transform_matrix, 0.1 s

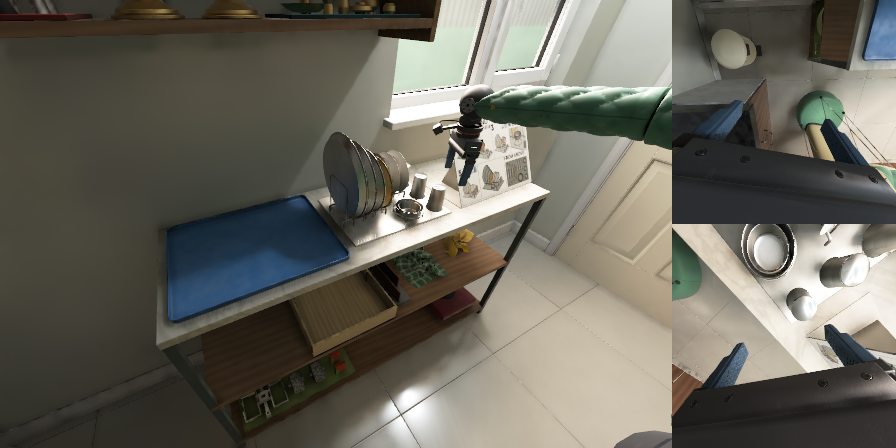R 819 -547 173, 1 0 -100, 98 -18 0, 108. L 443 529 310, 0 0 -100, 0 -100 0, 110. Base. Camera 144 -17 571, 77 -17 -62, -21 -98 0
right matrix: 0.177 0.984 0.005 0.819 0.984 -0.177 0.003 -0.547 0.004 0.005 -1.000 0.173; gripper: 0.108
left matrix: 1.000 0.001 -0.002 0.443 0.001 -1.000 0.000 0.529 -0.002 0.000 -1.000 0.310; gripper: 0.110
base: 0.000 0.000 0.000

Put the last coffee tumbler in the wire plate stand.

right matrix: 0.176 0.984 -0.002 0.788 0.984 -0.176 0.003 -0.556 0.003 -0.002 -1.000 0.191; gripper: 0.110
left matrix: 1.000 0.001 -0.002 0.443 0.001 -1.000 0.001 0.528 -0.002 -0.001 -1.000 0.310
